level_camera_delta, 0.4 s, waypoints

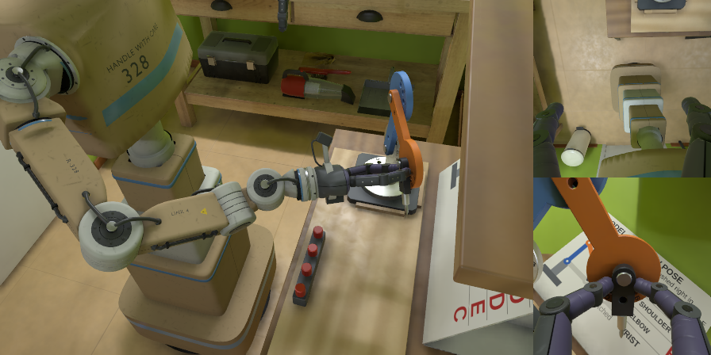R 180 572 520, 99 -1 10, 8 -58 -81, 19, tips 0 -17 145, 0 19 146. L 15 424 862, 0 100 0, -30 0 -96, 126, tips 0 75 146, 0 -74 147. Base. Camera 788, -7 74 67, 100 9 0

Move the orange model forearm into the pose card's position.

R504504523505493502485t500522489i500464481 L500500500500500500500 B500500500
